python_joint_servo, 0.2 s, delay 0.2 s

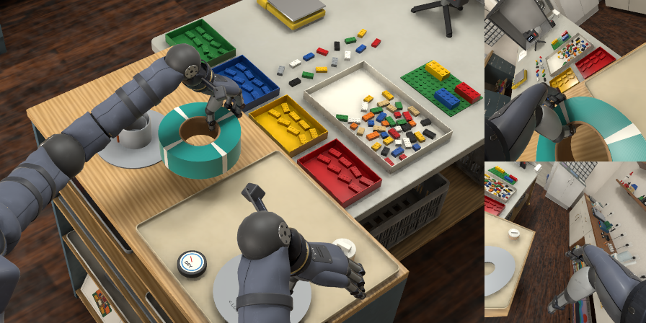R joints 102 13 -74 82 -115 96 -116, 597 6 1166, 0 0 -100, 100 0 0, 96, tips 15 -12 123, 21 106 124, 4 106 125, -13 107 122, -28 104 102. L joints 56 53 -19 60 47 -81 7, 618 586 985, -6 -8 -100, -93 -37 9, 43, tips 13 -17 125, 21 -75 125, 4 -74 125, -12 -71 121, -28 -72 109. Torso joints 677. Camera 250 -602 2218, 22 63 -74, 95 -30 3
right.servo_j([1.785, 0.230, -1.287, 1.440, -2.012, 1.680, -2.017])
right.gripper.move(0.096)
right.move_thumb(0.015, -0.012, 0.123)
right.move_index(0.021, 0.106, 0.124)
right.move_middle(0.004, 0.106, 0.125)
right.move_ring(-0.013, 0.107, 0.122)
right.move_little(-0.028, 0.104, 0.102)
left.servo_j([0.983, 0.928, -0.324, 1.041, 0.818, -1.410, 0.128])
left.gripper.move(0.043)
left.move_thumb(0.013, -0.017, 0.125)
left.move_index(0.021, -0.075, 0.125)
left.move_middle(0.004, -0.074, 0.125)
left.move_ring(-0.012, -0.071, 0.121)
left.move_little(-0.028, -0.072, 0.109)
torso.move(0.677)

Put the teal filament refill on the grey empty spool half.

right.servo_j([1.785, 0.236, -1.285, 1.449, -2.011, 1.681, -2.014])
left.servo_j([1.006, 0.970, -0.285, 0.945, 0.983, -1.448, -0.223])
left.gripper.move(0.028)
left.move_thumb(0.016, -0.057, 0.111)
left.move_index(0.020, -0.054, 0.120)
left.move_middle(0.005, -0.064, 0.123)
left.move_ring(-0.012, -0.067, 0.121)
